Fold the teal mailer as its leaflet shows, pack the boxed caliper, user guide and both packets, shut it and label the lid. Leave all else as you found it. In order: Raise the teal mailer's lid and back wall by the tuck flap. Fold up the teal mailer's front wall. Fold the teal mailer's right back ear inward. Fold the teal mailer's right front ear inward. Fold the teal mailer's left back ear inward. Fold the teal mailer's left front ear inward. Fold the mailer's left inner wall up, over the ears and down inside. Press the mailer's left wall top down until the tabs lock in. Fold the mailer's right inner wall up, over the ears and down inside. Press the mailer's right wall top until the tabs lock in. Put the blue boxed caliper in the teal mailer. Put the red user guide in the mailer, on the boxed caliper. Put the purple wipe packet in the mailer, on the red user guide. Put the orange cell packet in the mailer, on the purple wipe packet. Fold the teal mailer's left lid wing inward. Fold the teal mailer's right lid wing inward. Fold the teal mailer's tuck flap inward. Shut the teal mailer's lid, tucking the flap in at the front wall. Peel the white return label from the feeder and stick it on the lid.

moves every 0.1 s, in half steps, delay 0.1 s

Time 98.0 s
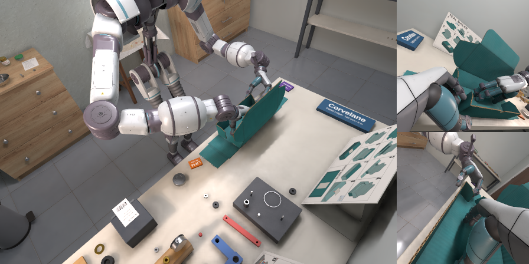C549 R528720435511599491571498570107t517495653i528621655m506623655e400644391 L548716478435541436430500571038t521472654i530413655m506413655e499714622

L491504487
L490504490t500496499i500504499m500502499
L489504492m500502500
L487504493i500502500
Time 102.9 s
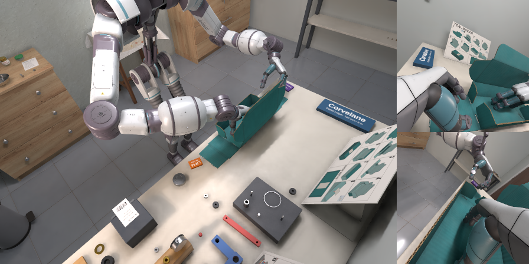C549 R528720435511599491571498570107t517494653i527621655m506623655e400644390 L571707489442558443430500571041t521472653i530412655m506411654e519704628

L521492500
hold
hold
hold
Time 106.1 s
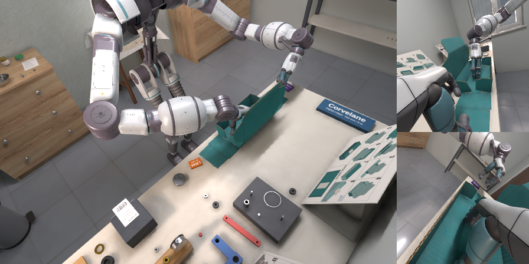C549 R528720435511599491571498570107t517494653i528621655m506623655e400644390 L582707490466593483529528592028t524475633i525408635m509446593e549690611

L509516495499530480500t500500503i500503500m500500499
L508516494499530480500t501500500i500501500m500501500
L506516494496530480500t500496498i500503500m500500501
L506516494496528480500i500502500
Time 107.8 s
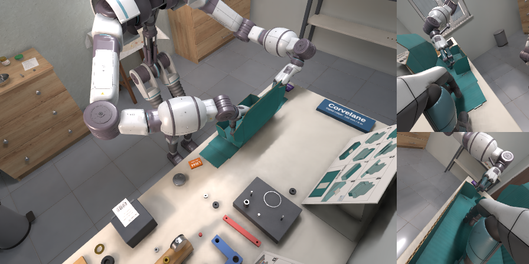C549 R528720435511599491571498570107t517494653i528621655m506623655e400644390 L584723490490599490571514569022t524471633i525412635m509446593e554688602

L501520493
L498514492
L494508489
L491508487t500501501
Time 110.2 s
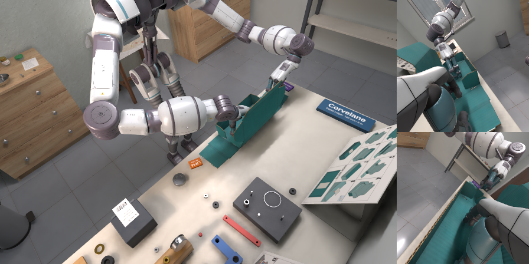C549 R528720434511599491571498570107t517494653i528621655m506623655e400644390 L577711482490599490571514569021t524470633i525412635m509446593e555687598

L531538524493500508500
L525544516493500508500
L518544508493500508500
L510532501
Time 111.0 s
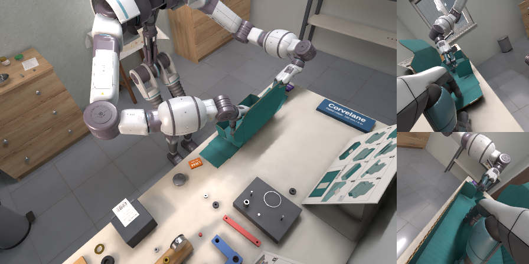C549 R528720435511599491571498570107t517494653i528621655m506623655e400644390 L583722488483597483570524568022t524471633i525412635m509446593e552690602

L494516492497498504500
L489514488
L487504484
L487492484502500499500
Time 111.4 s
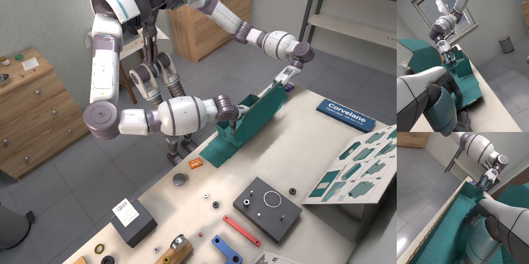C549 R528720435511599491571498570108t517494653i528621655m506623655e400644390 L581724487482597482569526568022t524471633i525412635m509446593e551691602

L490482485504500498500
L489474483504500495500
L488472482506500494500t500499500i500501500
L483470477508500494500t500498499i500502499m500500499
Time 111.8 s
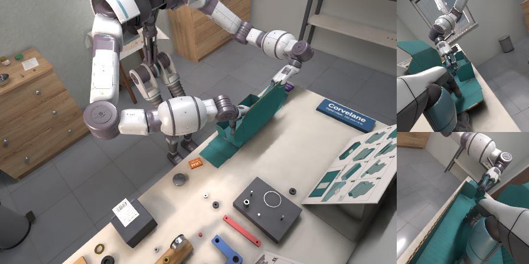C549 R528720435511599491571498570108t517494653i528621655m506623655e400644390 L578720485484597484569523569022t524471633i525412635m509446593e552691601

L480472475508500494500t500496499i500504499m500500497
L483482477506500494500t501493498i501506498m500501496
L489492483504500495500t501493499m500500496
L495500491504502498500t501493499i501505499m500500496
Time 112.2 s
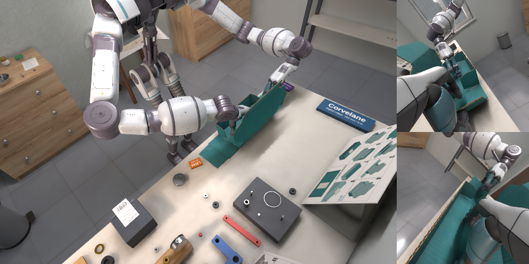C549 R528720435511599491571498570108t517494653i528621655m506623655e400644390 L574713481489599489570516570017t524469632i526416634m509446590e554689598

Li501503499m500500496
Lt501493499i501505499m500500496
L504504495t500495499m500500496
L505504497t500495499i500504500m500500496
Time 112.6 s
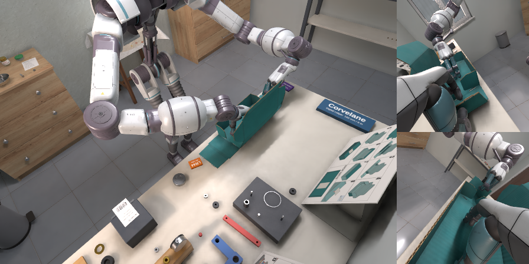C549 R528720435511599491571498570108t517494653i528621655m506623655e400644390 L573713480490599490571514569008t525462631i527422632m509446585e554689597

L504504500t500497499i500501500m500500496
L504506500t500497499i500501500m500499497
L504506500t500499500i500499501m500499497
L505504502t501498499i500501500m500498498
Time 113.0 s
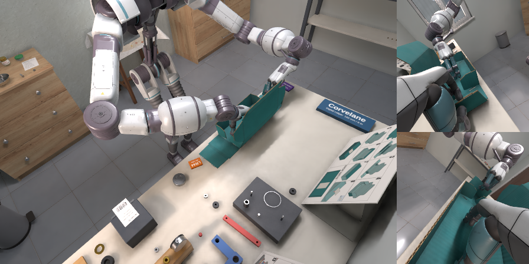C549 R528720435511599491571498570108t517494653i528621655m506623655e400644390 L574713480490599490571514569003t524459631i527425632m509445580e554689598

L506504503t501500500i500499500
L506504503t501499499i500501499
L505504502t500498499
Lt501493498i501506499m500500501
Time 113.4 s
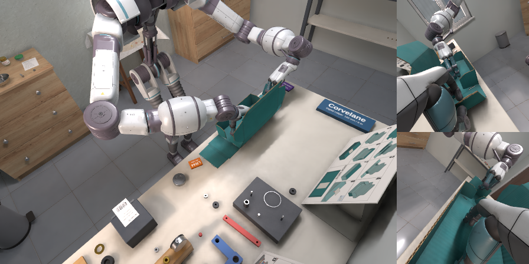C549 R528720435511599491571498570108t517494653i528621655m506623655e400644390 L575713482490599490571514569005t525459631i527425632m509444578e555688598

hold
Lt500494499i500505500
Lt500494499i500504500
Lt500494499
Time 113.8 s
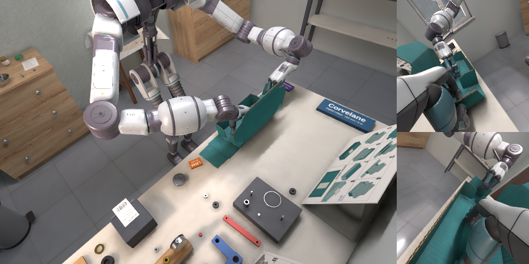C549 R528720435511599491571498570108t517494653i528621655m506623655e400644390 L575713482490599490571514569000t525455630i528430632m509443578e555688599

Lt501493499i501503500
Lt501493498i501504499
Lt501493498i501505499
Lt501493498i501506498
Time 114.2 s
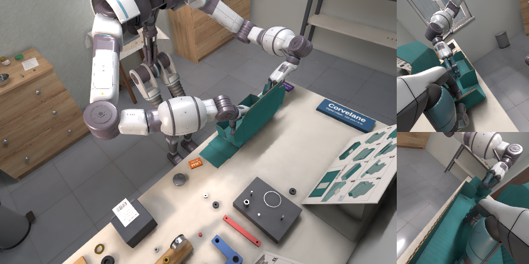C549 R528720435511599491571498570108t517494653i528621655m506623655e400644390 L575713482490599490571514569000t525452631i528432633m509444579e555688599

hold
Lt501492497i501507497
hold
hold
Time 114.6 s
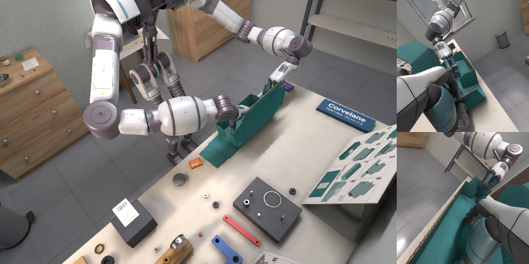C549 R528720435511599491571498570108t517494653i528621655m506623655e400644390 L575713482490599490571514569000t525452632i528432634m509444579e555688599

hold
L497490490506498494500
L491478484514498488500
L486468478517500484500
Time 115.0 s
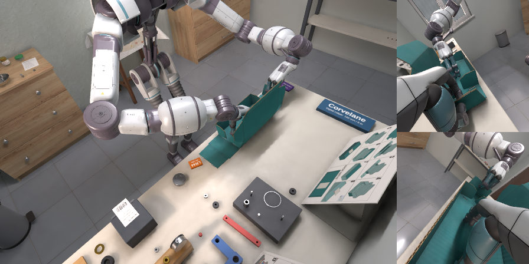C549 R528720435511599491571498570108t517494653i528621655m506623655e400644390 L574711481493599493571510570000t525451632i528432634m509444579e555688598

L482468475517500484500
L476466468517500482500
L468466462519500481500
L466470457518500483500t501492496i501508496
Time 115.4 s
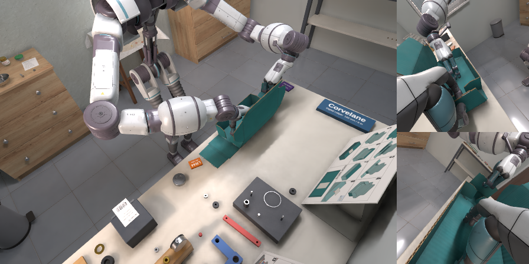C549 R528720435511599491571498570108t517494653i528621655m506623655e400644390 L569704477506600505571492570000t525451632i528432634m509444579e560684591

L464476454515500485500
L464484454514500488500
L465492455512502489500
L467498459510502493500
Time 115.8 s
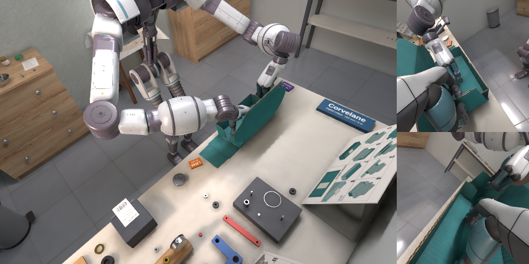C549 R528720435511599491571498570108t517494653i527621655m506623655e400644391 L561699469517597516569476569000t525451632i528432634m509444579e563681578

L472500465506500494500e492506456
L488502482502500499500
L505500497495500507500
L527498517489500513500
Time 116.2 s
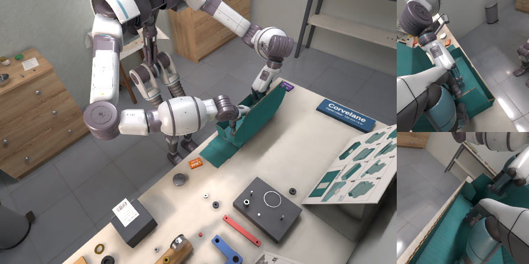C549 R528720434511599491571498570108t518494653i528622655m506623655e400644390 L557698464520596519568472568000t525451633i528433635m509444579e562681570

L543498534483500518500
L553504544482500521500
L554510546482500521500t501493497i501507496
L548512538483500518500t500498499i500502499
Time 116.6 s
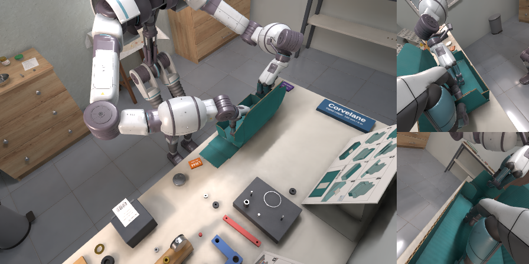C549 R528720434511599491571498570108t517494653i527622655m506623655e400644390 L564698471508599508571489570000t525451633i528432635m509444579e562683581

L539510531485500515500t500500499i500500499
L529506521489500513500t500500499i500500499
L522500515491500512500i500502499
L518486513491500512500i500501499
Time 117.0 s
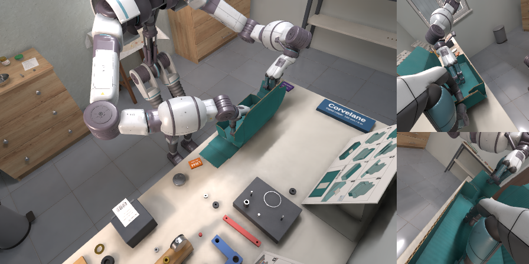C549 R528720434511599491571498570108t517494653i528622655m506623655e400644390 L570699477497600497571504570000t525453633i528430635m509444579e560684591

L521472514488500511500t500501499i500499499
L529470521483500514500t500505499i500495499m500500501
L537476530477502517500t500509500i499491500m500501506
L547486536474502519500t500512502i499489501m500500507
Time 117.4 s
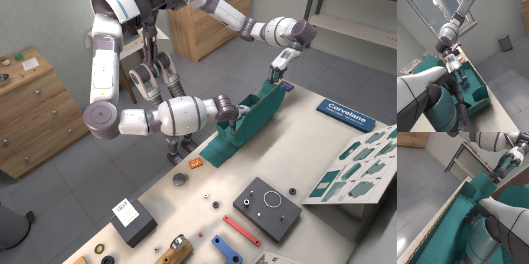C549 R528720434511599491571498570108t517494653i527622654m506623655e400644390 L575693481488598485570519569000t525456632i528427634m509444579e559684596

L555492539470502521500t499502501i499499501m500500507
L554500537468502522500t499501500i499499500m500500507
L549506533468502522500t500502500i499498500m500501506
L544516531471504522500t500507500i499493500m500501505
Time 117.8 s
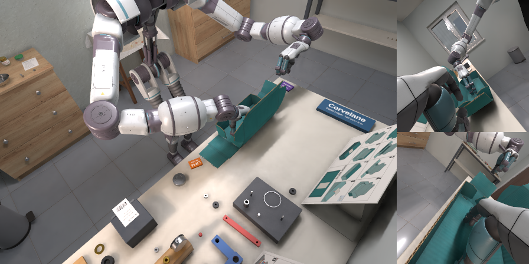C549 R528720434511599491571498570108t517494653i527622655m506623655e400644390 L584690489474589463567544560008t524462633i526422635m509445589e555687602

L541524530471504522500t500501500i500499500m500500502
L539532527471504522500t500502500i500498500m500501501
L535534522473504521500t500505500i499496500
L523524513483504514500t500509501i499492500
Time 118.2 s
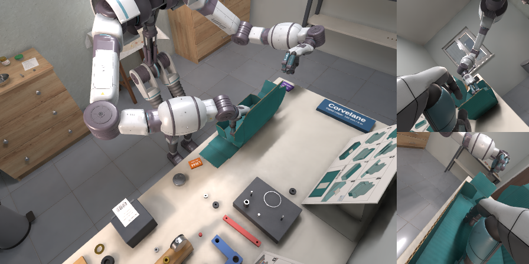C549 R528720434511599491571498570108t517494653i527622654m506623655e400644390 L592693495459573446559567546014t524466633i526417635m509446593e550692602

Lt500511502i499490502
Lt499509505i498491505
hold
hold
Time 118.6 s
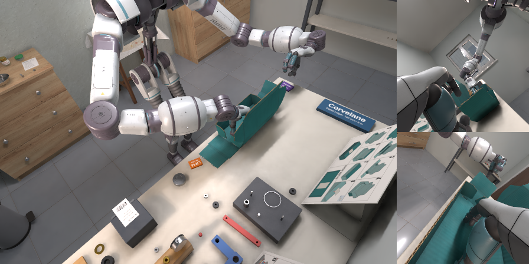C549 R528720434511599491571498570108t517494653i527622654m506623655e400644390 L593695496456568442557571541032t523478637i524405639m509446593e549694599

Lt499501501
Lt499501501i500499502m500500501
Lt500506507i500491509m499498514
Lt503518513i503479514m498485539
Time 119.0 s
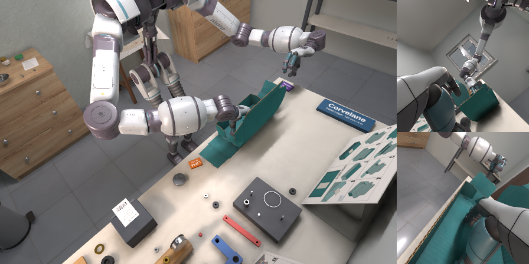C549 R528720434511599491571498570108t517494653i527622654m506623655e400644390 L593695496456569442557571541035t522480640i523403642m509446594e549694599

Lt500527512i504472510m497451555
Lt498524506i506478503m498435544
Lt499514500m499449518
Lt499506498m500473501
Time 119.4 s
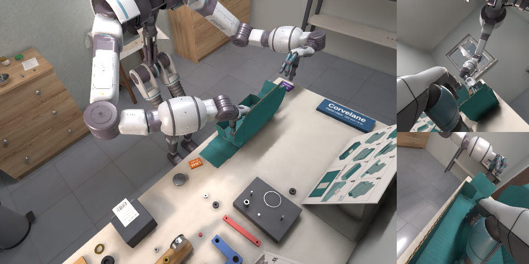C549 R528720434511599491571498570108t517494653i527622654m506623655e400644390 L593695496456569442557571541109t522510653i528371654m505390655e549694599

Lm500486499
hold
Lt500501500
hold
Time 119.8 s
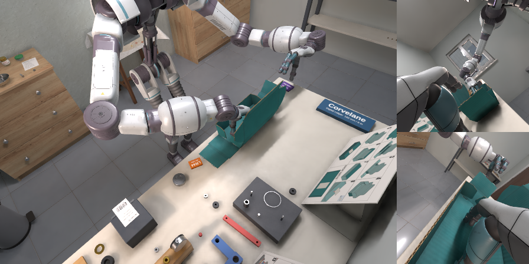C549 R528720434511599491571498570108t517494653i527622654m506623655e400644390 L593695496456569442557571541119t521513651i529372654m505370654e549694599

hold
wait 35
L504506495t500498501i501500500m500501500
L499514489499500503500t500493501i500504500m500504500
L492524481t500492501i500506500m500507500
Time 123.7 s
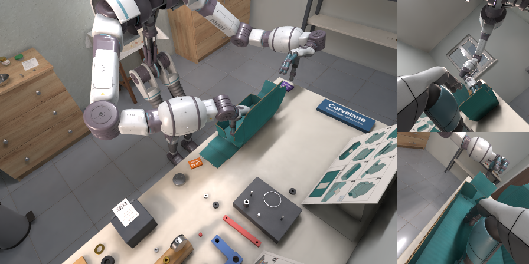C549 R528720434511599491571498570108t517494653i527622654m506623655e400644390 L593695496456569442557571541119t522512652i530374655m505371654e549694599

L490530478497500504500t500493500i500507499m500509500
L490530478497500504500t500494500i500506499m500510500
L490530478497500504500t500492500i500507499m500510500
L489530479497502504500t500490500i500508500m500511500
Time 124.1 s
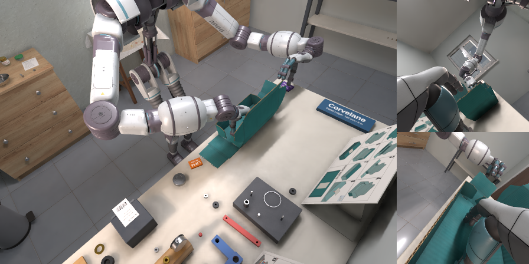C549 R528720434511599491571498570108t517494653i527622654m506623655e400644390 L590701492454566441555573540099t522502653i529383655m505382654e547696597

L488530477t500489500i500510500m500511500
L487528475499500503500t500489500i500510500m500511500
L482526471499500503500t500489500i500511500m500510500
L477524465t500489500i500505500m500505500
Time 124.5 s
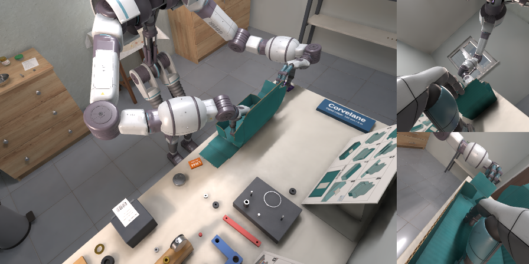C549 R528720434511599491571498570108t517494653i527622654m506623655e400644390 L587706487452564440554575538072t522489653i529396655m505397654e544699593

L469518460t500496500i500505500m500505500
L462514459500500500500t500498500i500504500m500504500
L461510457i500501500m500501500
L464506458t500492500i500505500m500502500
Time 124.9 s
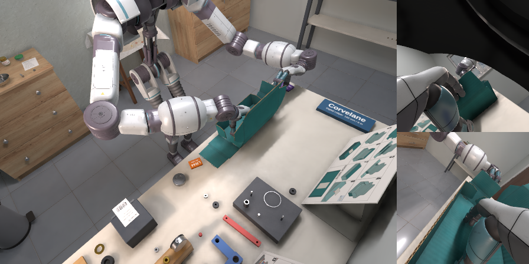C549 R528720434511599491571498570108t517494653i527622654m506623655e400644390 L579709480452564440553576538059t522482653i529403655m506403654e541702590

L465502460t501484498i500510499m500505499
L463500461t501480497i500513498m500507499
L467494463t499505500i501496500m500499500
L469490464i501491501
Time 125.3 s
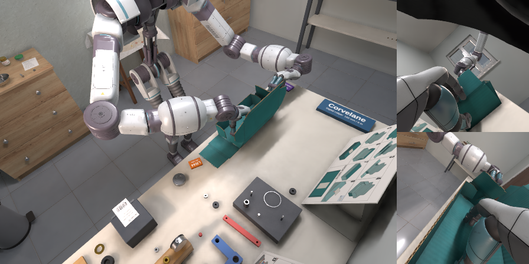C549 R528720434511599491571498570108t517494653i527622654m506623655e400644390 L571708471452564440554576538034t523465651i529413653m506408653e537705587

L471492468503498496500t499513502i501489502
L472494469507498492500t500504501i500493501m500500501
L472498469510498490500t500501500i500495500
L474498469512498489500i500497500
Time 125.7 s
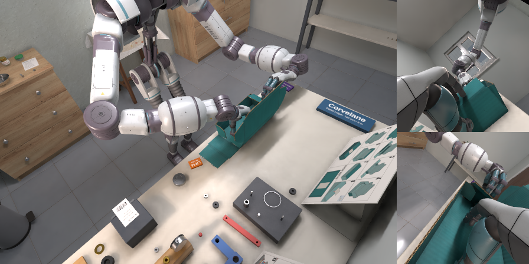C549 R528721435511599491571498570108t517493653i527622654m506623655e400644390 L564706465455568442556572541055t521479653i530403655m505405655e535706585

L484502479i500499500
L496504493503498496500i500502500
Li500504500m500499500
hold
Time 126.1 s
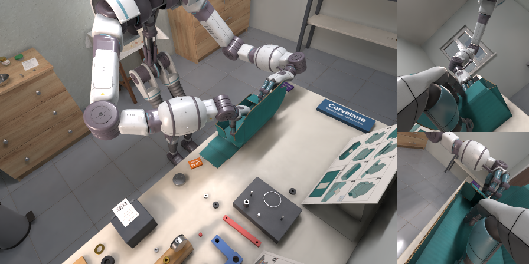C549 R528721434511599491571498570108t517494653i527622654m506623655e400644390 L561706463459573445559567545055t521479653i530402655m505405655e535706585

L504504495
Li500503500
hold
Li499503500
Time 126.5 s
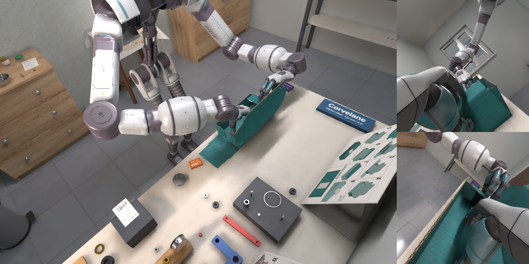C549 R528721434511599491571498570108t517494653i527622654m506623655e400644390 L561706463459572445559567545055t521479653i530403655m505404655e535706585

Li499504500
hold
R495528498 Li500503499
R495516498t504501501i502498500m500497500 Li500503499
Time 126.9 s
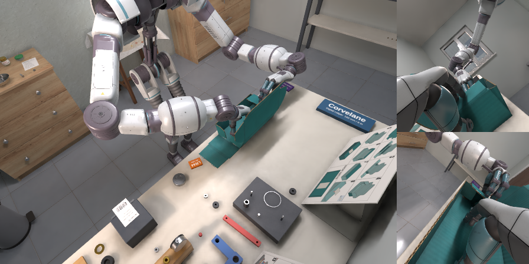C549 R528721434511599491571498570108t517494653i527622654m506623655e400644390 L561706463459572445559567544054t521479653i529405655m505404655e535706585

R497490499t504505502i502495501m500496500
R497458499t504510502i502491502m500494500e498474492
R498418501t502514502i501490502m500495500e496456488
R495400503500502500500m500496500e492452489
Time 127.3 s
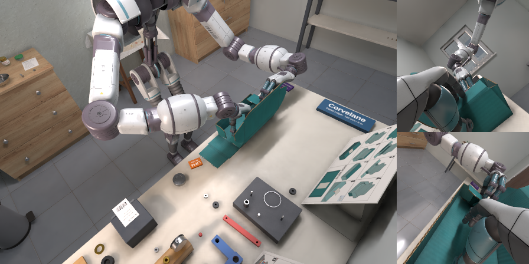C549 R528714434510599490571500570095t521501655i529616656m506618654e399642390 L562706462459572445559567545053t521479653i529406654m505404655e535706585

R500500500500500500500t500492498i501504499m500501500 L500500500500500500500
Ri500508499m500501500 L500502500i501501500
R500540500t500496499i500502499m500499500 Li501500501
Rt500508501i500495500m500496500
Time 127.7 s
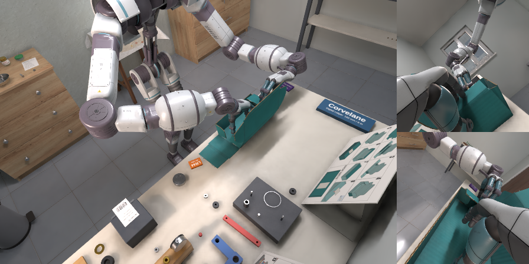C549 R528711434510599490571499570099t521498654i530618655m506617654e399640389 L562706462459572445559568545053t521479653i530406654m505404655e535706585

Rt500513502i500492501m500495500
Rt500497499i500503499m500502500 Li500500499
Rm500504500
R497486499503502501500i500505499 L498506501
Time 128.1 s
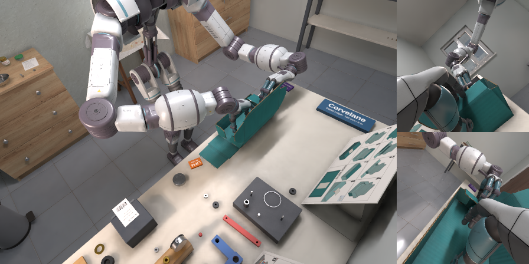C549 R527711434510599490571500570090t521504655i530615655m506615655e399640389 L562705462459572445559568544054t521479653i530405654m505404655e535706585

R489458497504506500500 L495508503
R485436497504508500500 L491508505i500501501
R481434499505508502500e479468491 L489508506
R478452493510514501500 L493508504
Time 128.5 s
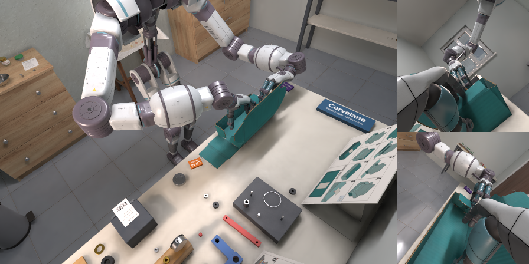C549 R525701434510599492574498567098t521499653i530618655m506617654e395637388 L561706463459572445559568544054t521479653i530404655m505404655e535706586

R473478483519522501500
R466494475523528501500
R463498472523530501500
R461496473524530498500 Li500502499
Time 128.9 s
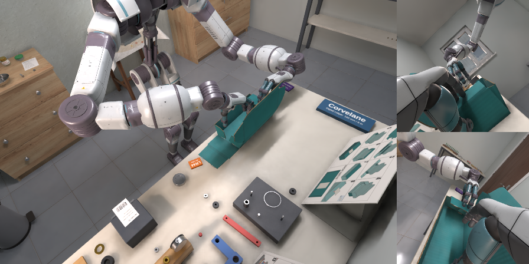C549 R519695430509600504585490552098t521499653i530618655m506618654e386633388 L560707463459572445559568544054t521479653i530404655m505404655e534707586

R461496473524530498500 Li500502499
R459496474523530501500
R462498475523530501500e436486512
R462500475522530499500e437484513
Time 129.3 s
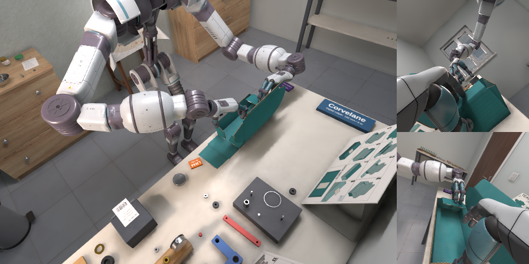C549 R510694426512598519594483530098t521499653i530618655m506618654e371633390 L560707463459572445559568544054t521479653i530404654m505404655e534707586

R461500473522530499500 Li500503500
R463502474522530499500
R472502474522532499500
R479502473523530501500
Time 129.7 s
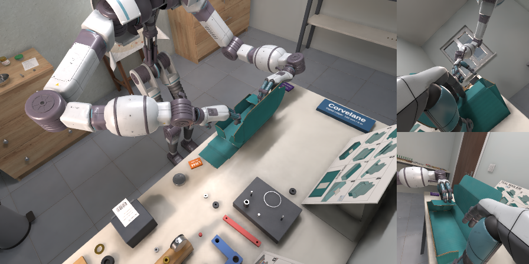C549 R503693421518593531598480504098t521499653i530618655m506618654e358630393 L560707463459572445559568544054t521479653i530405654m505404655e534707586

R483504473523530501500 L500502500
R483504473522530499500
R482504475522530499500
R481506476522532499500
